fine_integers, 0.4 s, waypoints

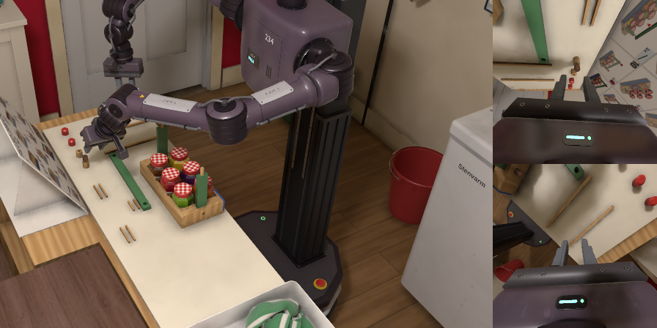R 395 -331 137, 0 18 -98, 77 -63 -11, 26. L 568 -175 110, 14 -54 -83, 99 7 12, 32. Base. Camera 1029 1237 1280, -44 -63 -64, -85 53 7
39547,-33123,13731,-26952,-12679,-1156,2552,56832,-17459,11044,18123,18752,-4198,3241,0,0,0

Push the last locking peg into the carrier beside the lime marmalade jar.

39541,-33090,13726,-26946,-12678,-1158,2552,58600,-21902,8492,15742,20597,-5167,3240,5,1,0
